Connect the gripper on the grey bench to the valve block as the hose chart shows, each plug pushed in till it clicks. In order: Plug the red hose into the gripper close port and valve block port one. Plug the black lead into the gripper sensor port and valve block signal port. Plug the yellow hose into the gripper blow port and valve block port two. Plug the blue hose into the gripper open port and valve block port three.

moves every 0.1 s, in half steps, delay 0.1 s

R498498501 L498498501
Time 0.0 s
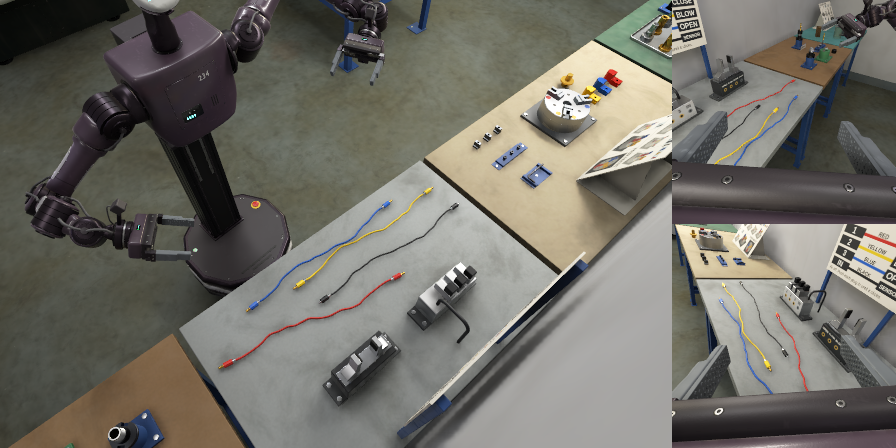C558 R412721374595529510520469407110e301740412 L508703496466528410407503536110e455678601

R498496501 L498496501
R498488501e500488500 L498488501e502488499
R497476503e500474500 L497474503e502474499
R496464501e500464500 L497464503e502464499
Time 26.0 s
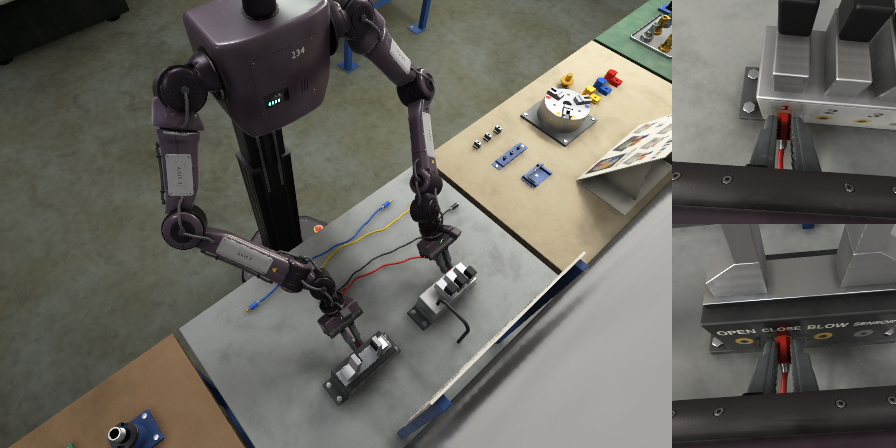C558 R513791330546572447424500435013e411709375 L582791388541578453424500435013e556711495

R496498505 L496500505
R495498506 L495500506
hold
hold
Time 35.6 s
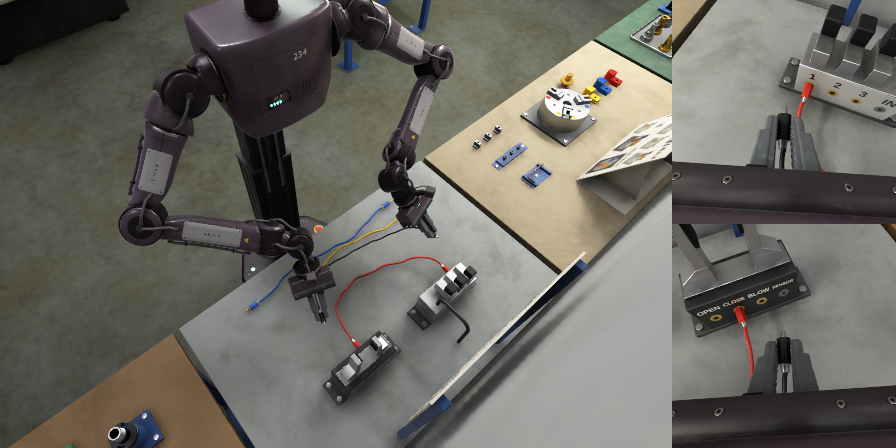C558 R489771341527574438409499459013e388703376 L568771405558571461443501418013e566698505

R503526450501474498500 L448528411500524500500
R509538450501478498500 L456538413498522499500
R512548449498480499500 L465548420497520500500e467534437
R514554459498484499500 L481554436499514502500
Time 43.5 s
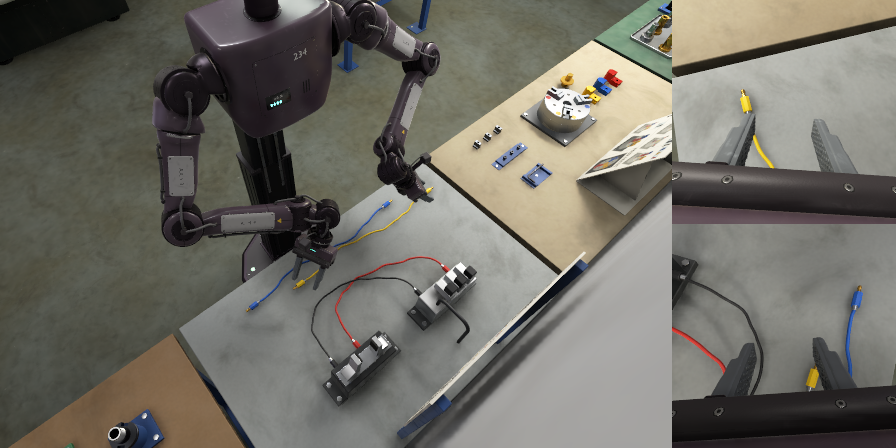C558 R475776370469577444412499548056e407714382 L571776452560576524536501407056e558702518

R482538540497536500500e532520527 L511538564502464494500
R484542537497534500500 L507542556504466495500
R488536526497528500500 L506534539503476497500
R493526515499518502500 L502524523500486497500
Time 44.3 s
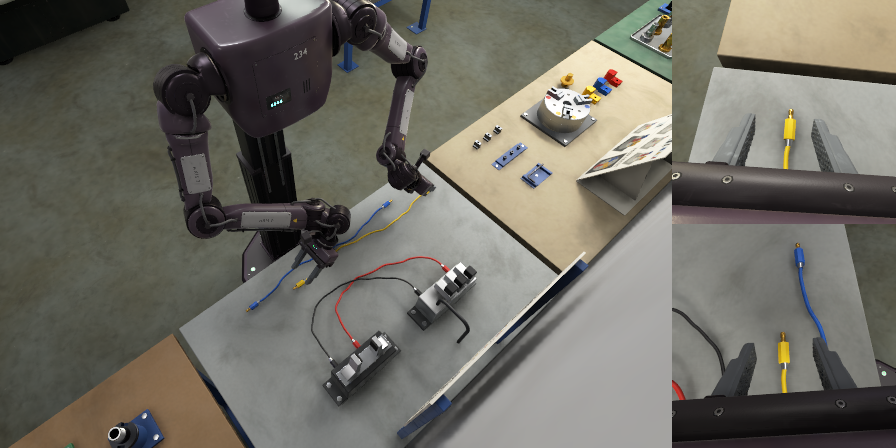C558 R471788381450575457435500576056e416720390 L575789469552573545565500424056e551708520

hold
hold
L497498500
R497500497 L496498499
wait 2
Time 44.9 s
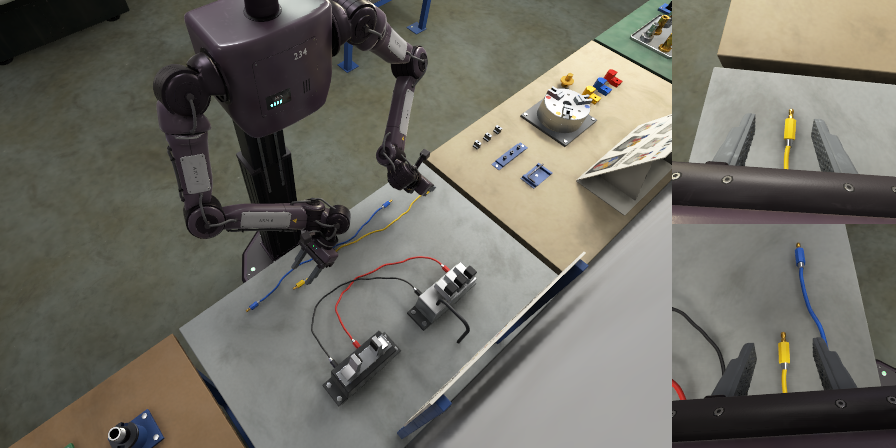C558 R472788381450575457434500576056e416720390 L574789469552573545565500424056e551708520

hold
R496508499500502500480 L503506500500500500480
R493516496 L510516501500502500500
R492526494 L513524500
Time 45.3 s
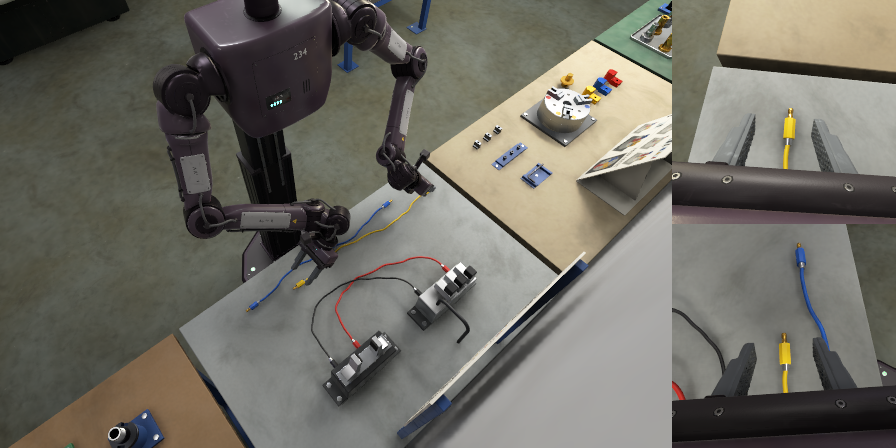C558 R471789381449575457435500576056e416720391 L575789469552573545565500424056e551708520

R492534494 L513532500500502500500
R494534498 L507534501
R497530500 L500530500
R499522502 L497522500
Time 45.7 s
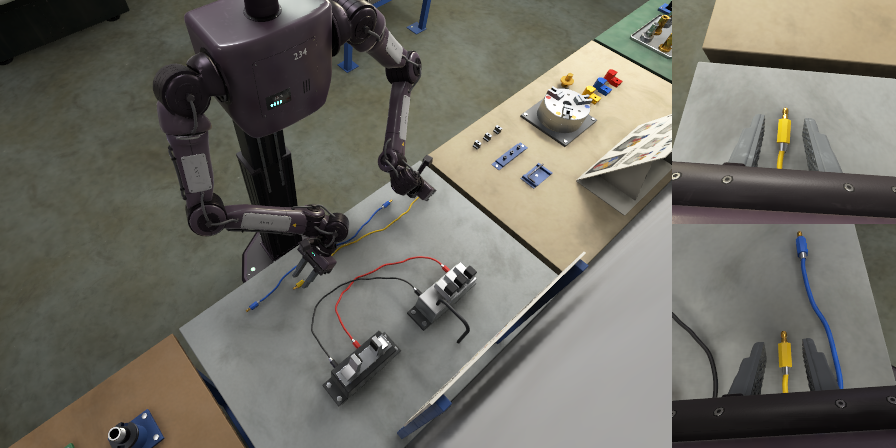C558 R470796379449575457435500576036e416722394 L578796469552573545564501424036e547712519

R497514500 L497512500
L497504500
R497502500
hold
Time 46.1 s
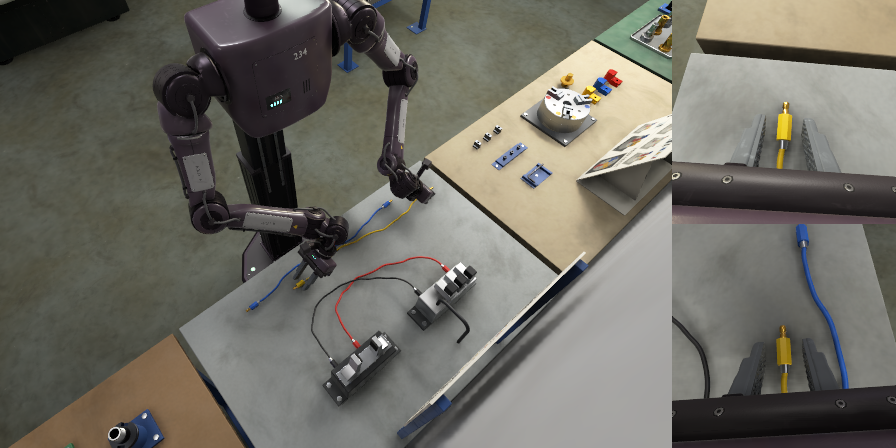C558 R470800379449575457435500576036e417723395 L578800469552573544564501423036e545713518

R497500500500502500464 L497498500500500500464
hold
hold
hold
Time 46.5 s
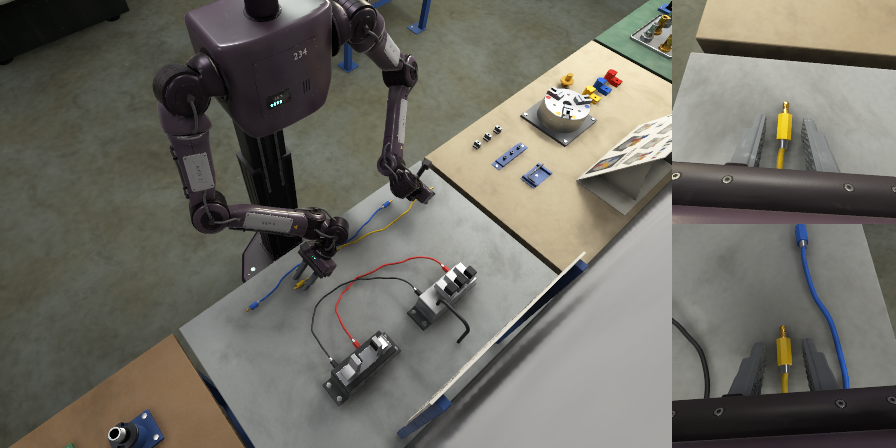C558 R470800379449575458436500577029e417723396 L578800469552573544564501423027e545713518

hold
hold
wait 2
R497484500500494500500 L497484497498506499500
R498466499500486500500 L494466492498514499500
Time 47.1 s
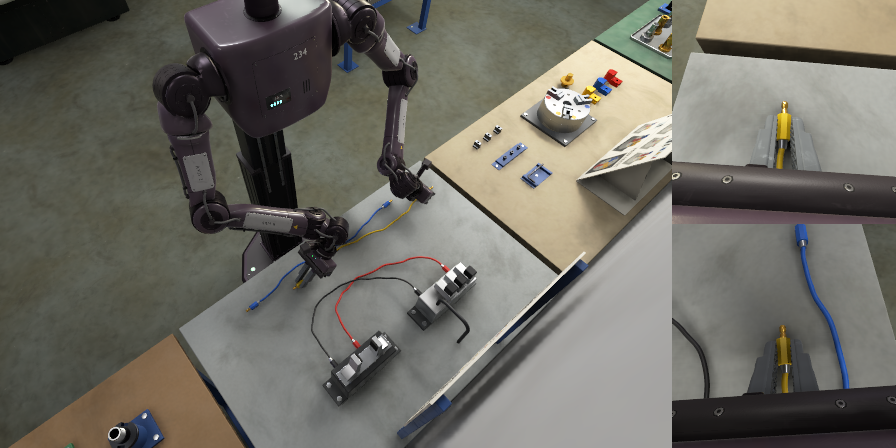C558 R470800379449575458436500577013e417723396 L578800469552573544564501423013e545713518

R502448491498476499500 L490446484500524500500
R503436487500468500500 L490434475500532500500
R506436481500466500500 L489436467500534500500
R509444477500464500500 L488442461500536500500
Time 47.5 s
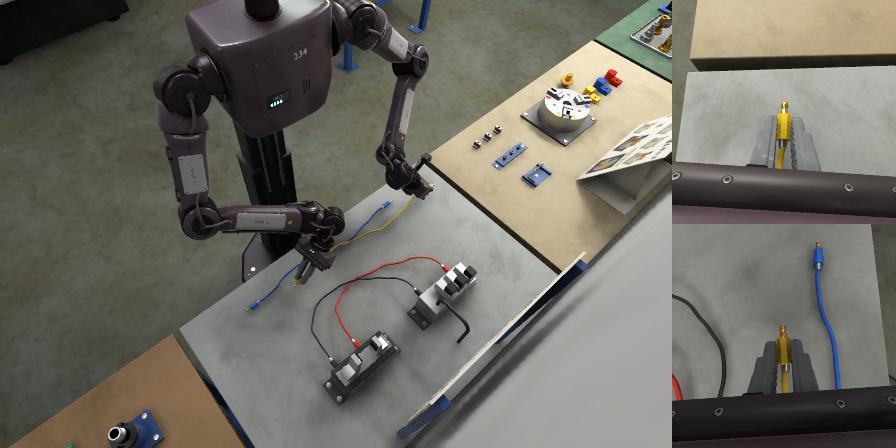C558 R471788377459575448421500562013e411717385 L576787464560573532547500412013e556703521

R512450474500464500500 L490448457500536500500
R513454472500464500500 L489454451500534500500
R516460469500466500500 L489460448500534500500
R517464467500466500500 L489462446500536500500
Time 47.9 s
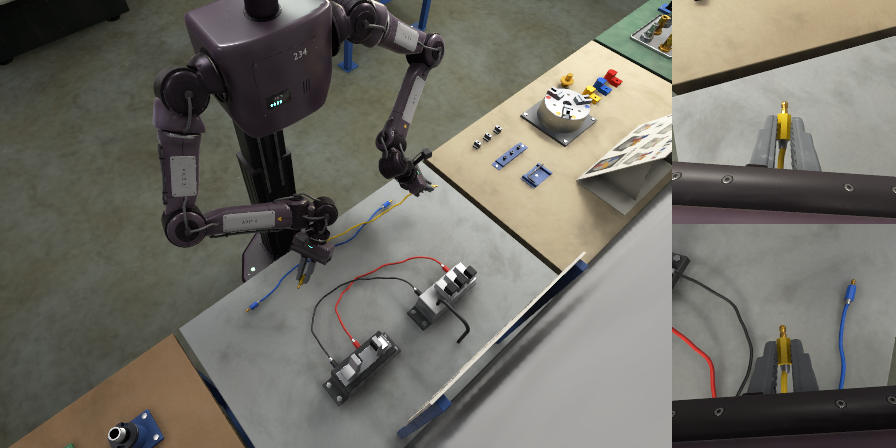C558 R474778372473575440409500541013e407712379 L575778455566573517525500403013e562696520

R519466466500464500500 L490466441500536500500
R521470463500464500500 L489470438500536500500
R520474462500464500500 L488472437500536500500
R520476462498464499500 L488476437500536500500
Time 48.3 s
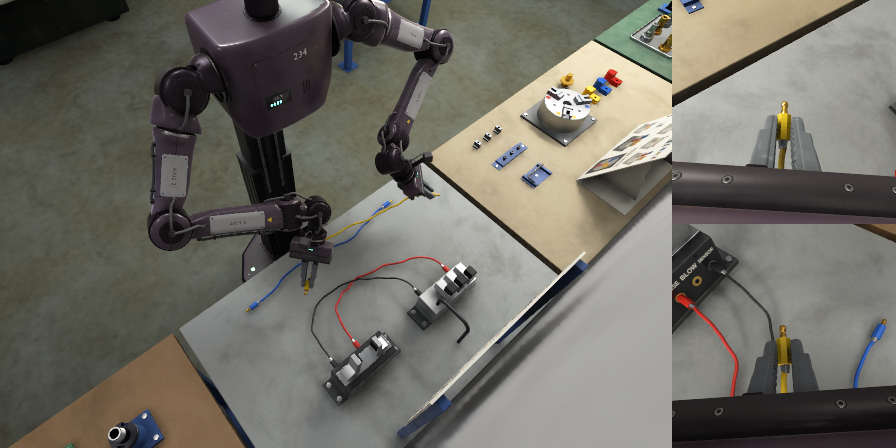C558 R479770363492575434401499512013e400705373 L573770441568573496494500400013e567691516

R521480460498464499500 L489480436500536500500
R524486460500464500500 L488486434500534500500
R521492460501464498500 L489490433497534500500e493516489
R522498459501464498500e468500512 L489498433497536500500e491520492
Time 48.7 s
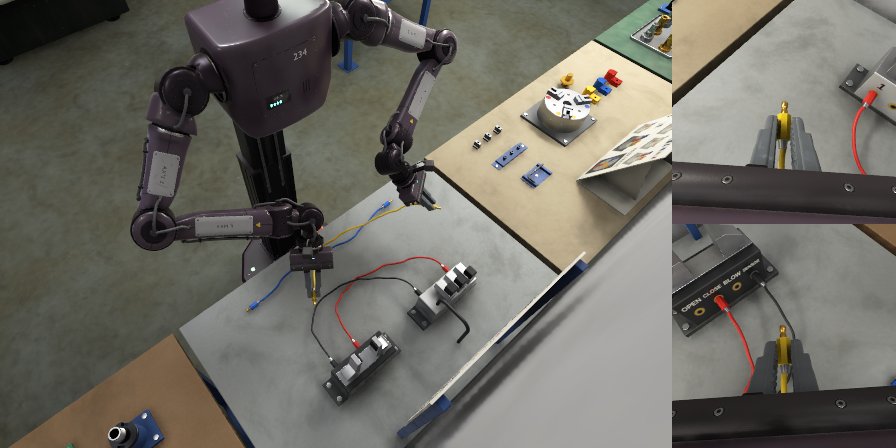C558 R484767355508575434401499488013e395702372 L571766428566573481471501404013e568691514

R525506458500464500500e476506516 L487506429500536500500e490522487
R525516455498466499500 L490514426500536500500e493524478
R527528452500464497500 L488528421499536502500e491526471
R529542451500464500500 L491540418499536502500e490528460
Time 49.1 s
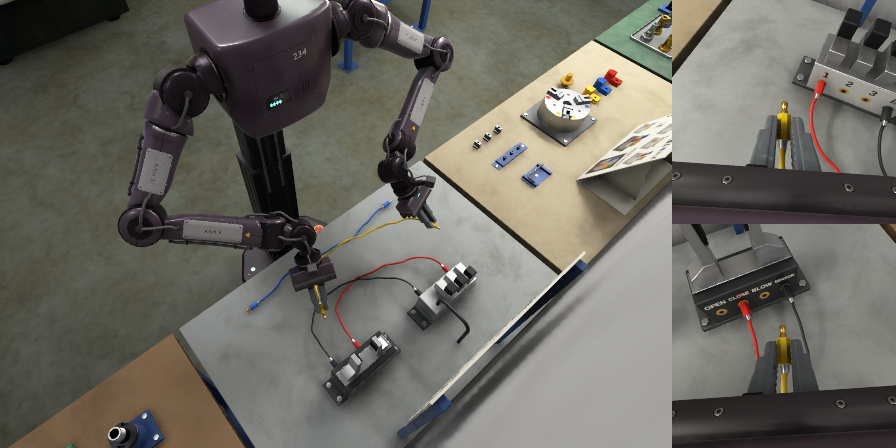C558 R490768346525575438408499461013e389702374 L569768412558573464446501416013e566695511

R531554448500468500500 L495552420500532500500e488530450
R533562449501472498500 L498564425500528500500
R531564458501478498500 L504564440499522502500
R523560470500486500500 L509558458499514502500
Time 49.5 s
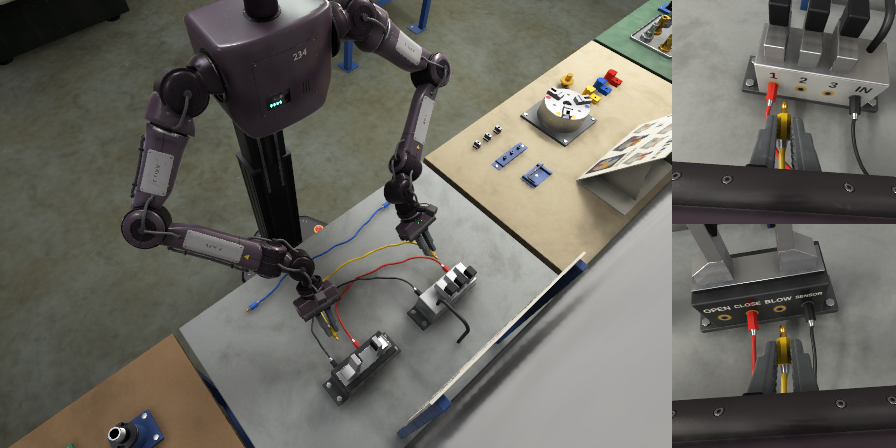C558 R498782333541575448421500438013e395703372 L568781392546573450426501433013e563703498

R516542482 L510544477
R508526491 L506530490500502500500
R503512497500500500500 L503512497
hold
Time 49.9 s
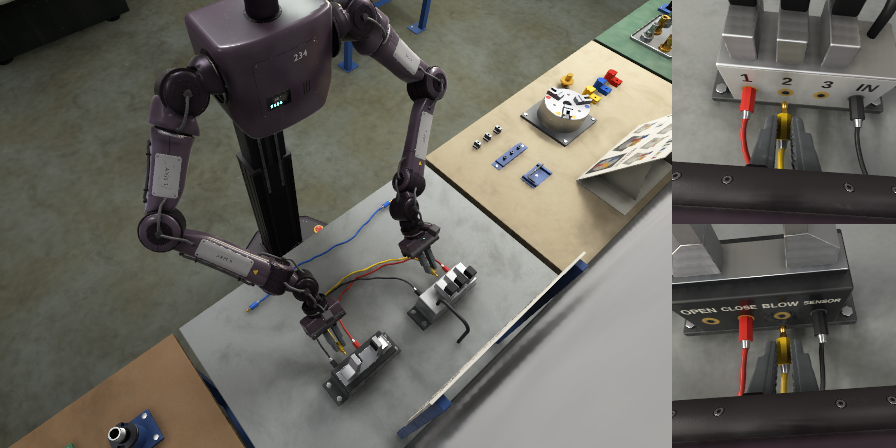C558 R501791328543575449424500435013e400705373 L570790386544573448423500436013e561705493

L499498502
hold
hold
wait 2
L500500503
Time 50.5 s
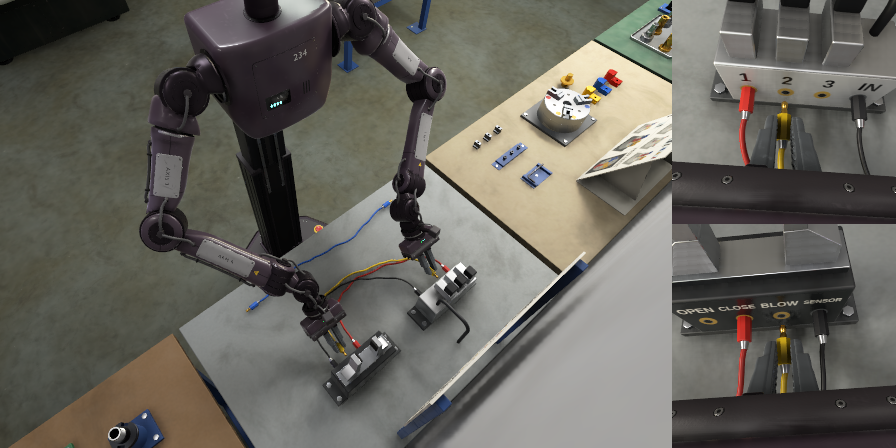C558 R501791328543575450424500435013e400705373 L570790386544573448423500436013e561705493

hold
hold
hold
R503500497 L501498498
R506500492 L504498493
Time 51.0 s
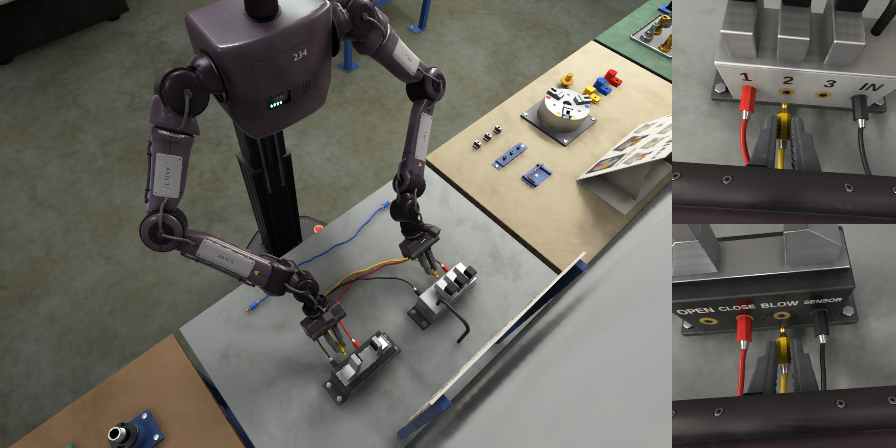C558 R502791328543575450424500435013e401705373 L571790386544573448423500436013e561705493

R508498491 L506498490
R506498492 L508500491
R505498494 L506498492
R507498495 L505498494
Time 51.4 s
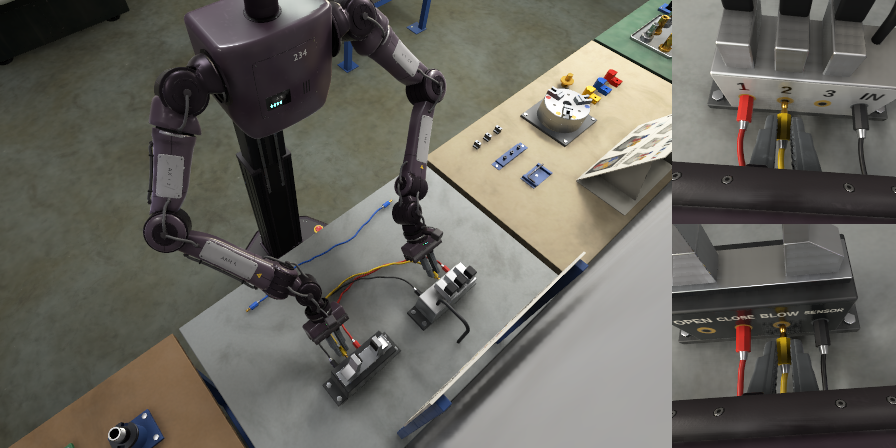C558 R503791326543575450424500435013e402705373 L572791384544573448423500436013e560706491

R506498492 L508498494
R512498486 L512498489
R513500482 L514500483
R513500482 L516500482
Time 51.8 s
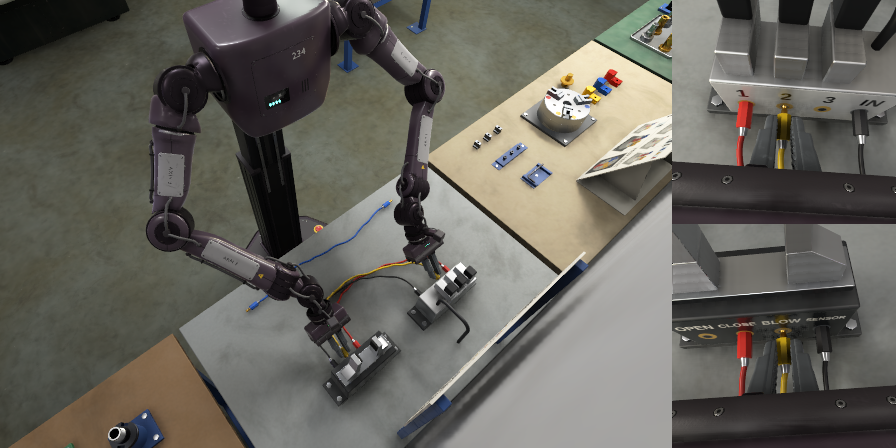C558 R505791325543575450424500435013e404705372 L573790383544573448423500436013e560706490

R514500483 L514500483
R517500480 L517500480
R515500479 L517500480
L513500485
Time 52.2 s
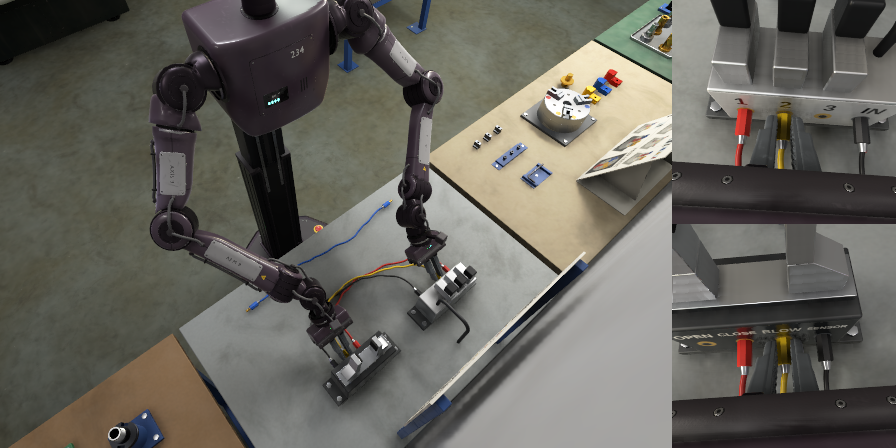C558 R506791323542576450424500435013e407706372 L575790381543574448423501436013e560706488

R506500492 L506500492
R501500498 L501500498
R497500503 L497500503
R495500506 L494500508
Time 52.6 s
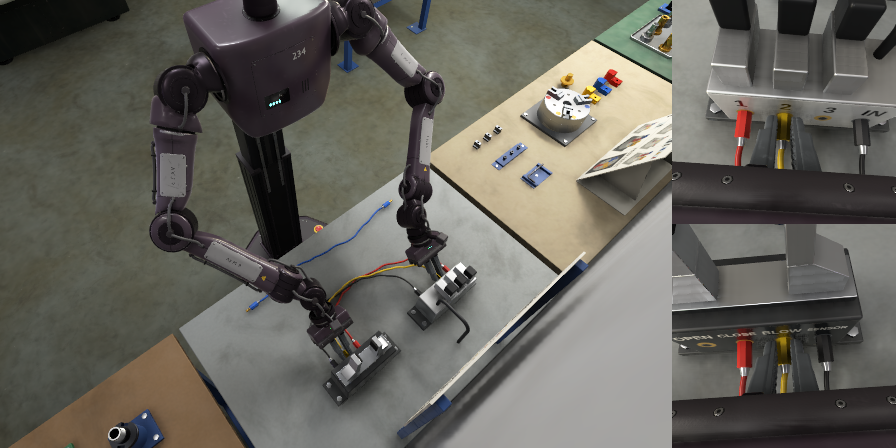C558 R506791323543575450424500435013e406705372 L575790381544573448423500436013e560706489

R495500506
hold
R495500506
hold
R495500506500500500515 L495500506500500500515
hold
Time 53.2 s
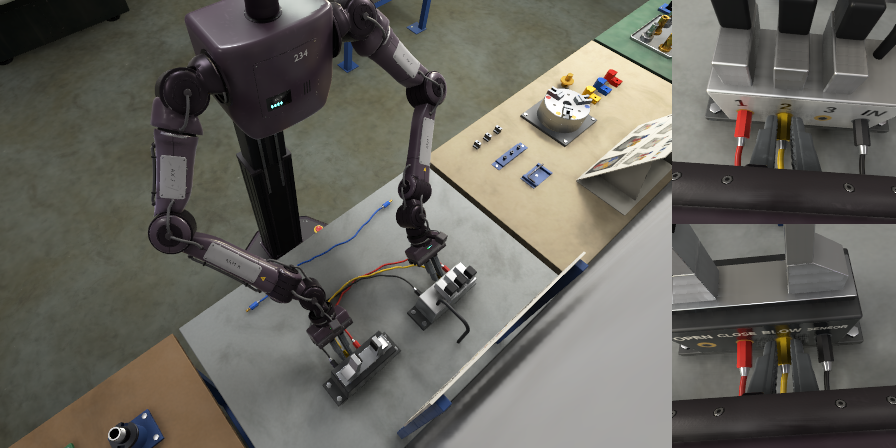C558 R506791323543575449424500435013e405705372 L575790381544573447423500436013e560706489

hold
hold
hold
hold
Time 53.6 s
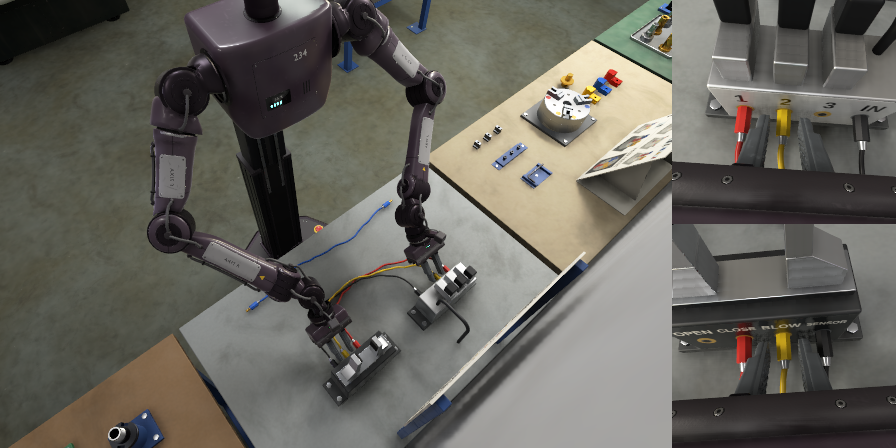C558 R505791324543575449424500435028e405705372 L574790382544573447423500436028e560706490

hold
hold
hold
hold
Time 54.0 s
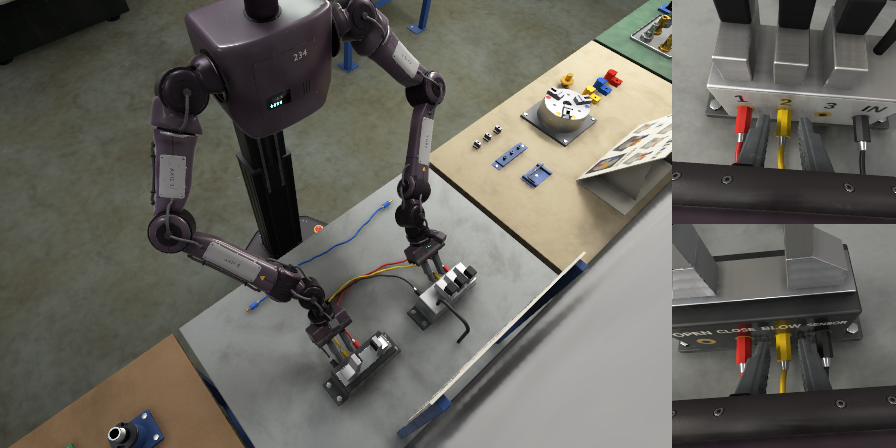C558 R505791324543575449424500435028e405705372 L574791382544573448423500436028e560706490

L499498504
hold
hold
R491484508 L492482509
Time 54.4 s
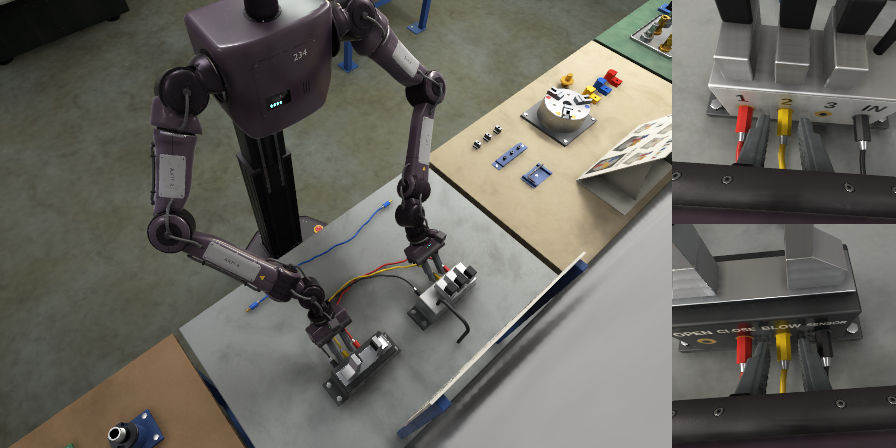C558 R505791324543575449424500435028e405705372 L574790382544573447423500436028e560706490

R480466517500504500500 L485466521500496500500
R461448530500514500500 L474450543502484501500
R444440541500526500500 L462442563503474505500
R437448543499532502500 L460448568503468505500
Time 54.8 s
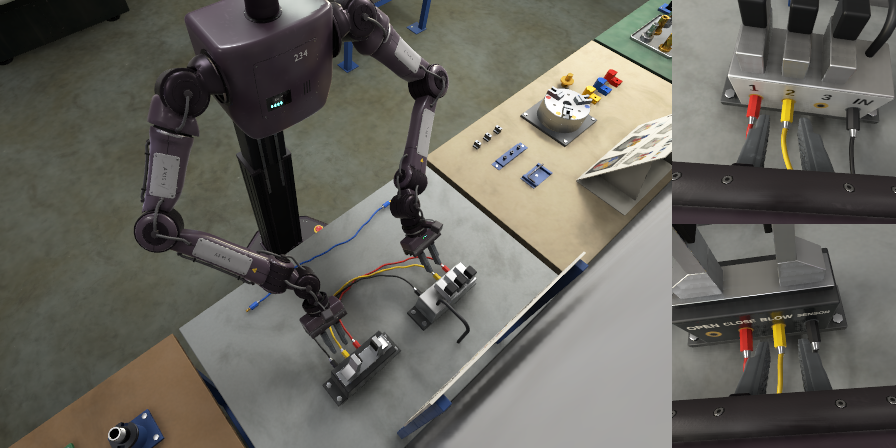C558 R499783328539575446419500441028e398703372 L570782389547574452429500430028e562704495

R439464537499536502500 L464464567503464505500
R441476532500538500500 L470478563503462505500
R448484527500534500500 L475484554505464504500
R469492518500522500500 L484492534503478503500e485514505
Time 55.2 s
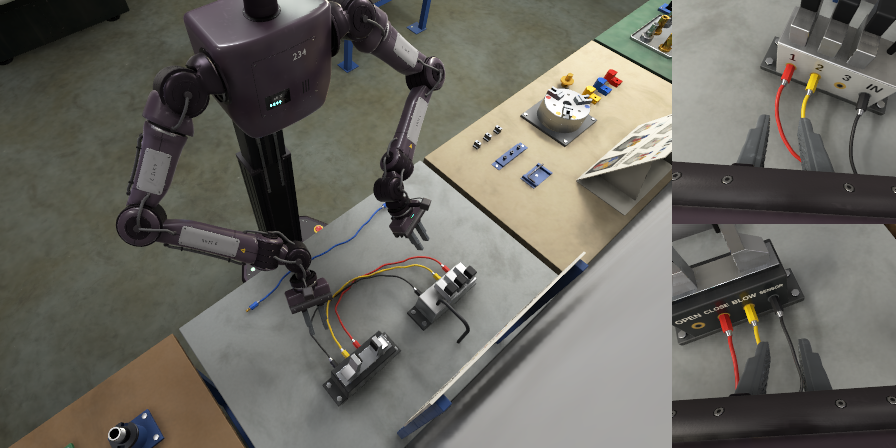C558 R486775337524575438407500464028e389702374 L562775403554577467449499414028e561704502

L492496512e486514504
R495498503499502502528 L496500507500496500528e489512501
R477494515499514502500 L488496524500484500500
R455490525498530499500 L475490547502472501500
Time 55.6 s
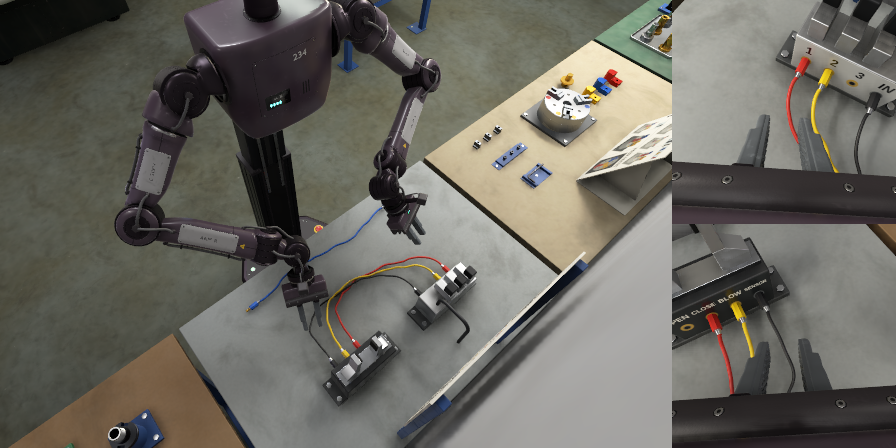C558 R483774338518575436404499472028e388701375 L561774406556578473457499410028e559707504

R444492531498536499500 L471488559503464503500
R443492533499536502500 L471492562503462503500
R444496531499538502500 L472496560502462501500
R446498530500538500500 L473500559503464500500
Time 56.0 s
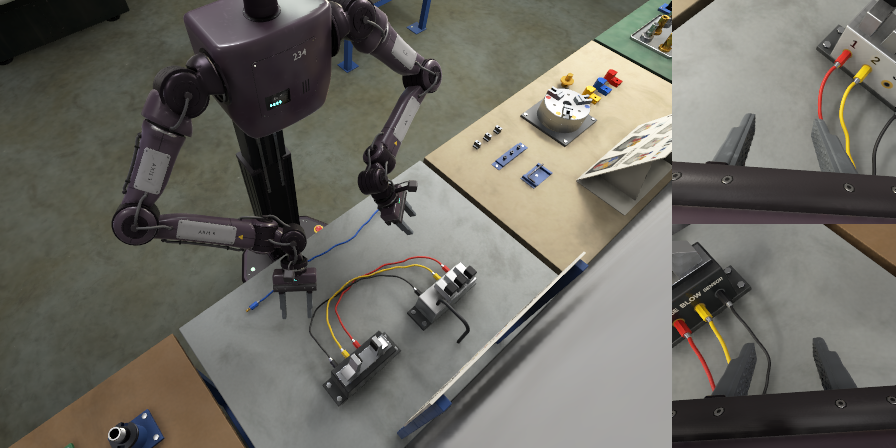C558 R469773346498574433400500502056e386700374 L554772420560579491486500401056e560706503

R446502530500538500500 L472504558503464500500
R443506530499538502500 L469504558501464498500
R446508530499538502500 L471506559501464498500
R447510531500536500500 L472510558501464498500
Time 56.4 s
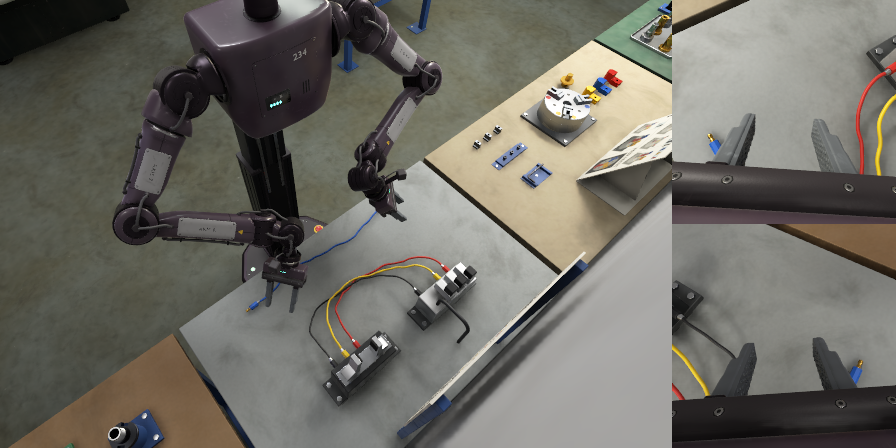C558 R459773351481574435404500527056e386701375 L548773431561579507510501400056e559706502

R447514531500536500500 L472516558501464498500
R448520530499538502500 L473522556501464498500
R453526528499538502500e507518514 L474526552503464497500
R455530525500536500500 L477530549503464497500
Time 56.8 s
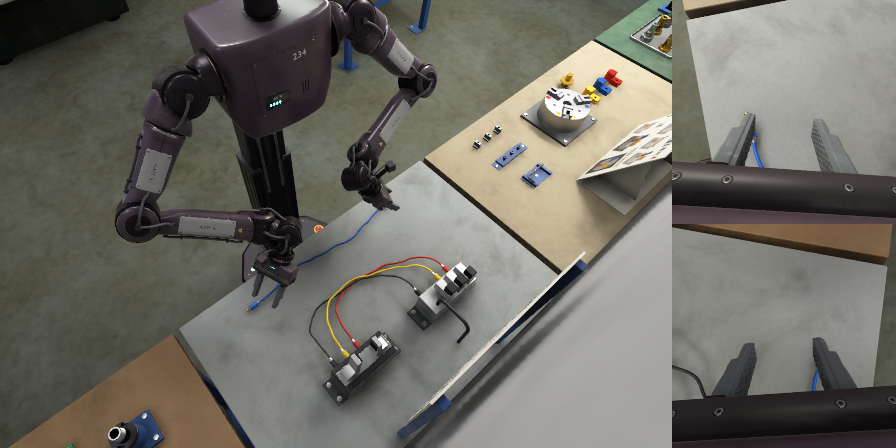C558 R446778358462574444417500556056e385704379 L542778445557578526540501408056e555710503

R459536523500534500500 L478536544501464496500
R463542521500530500500 L482542540502464494500
R473536516499524502500 L485536530502472494500
R484526510499516502500 L490526518500482497500e484514491
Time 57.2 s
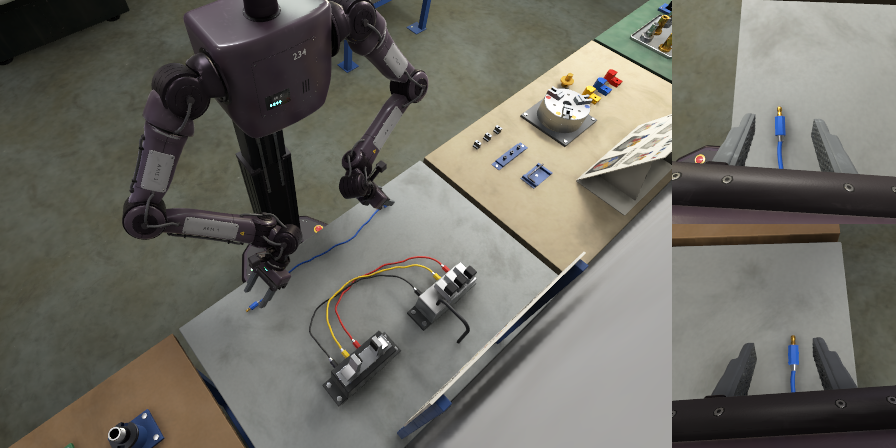C558 R439786362451574453431499572056e386708383 L538786452552576540560501420056e551714503

R492512506500508500500 L495514509500490500500
hold
hold
hold
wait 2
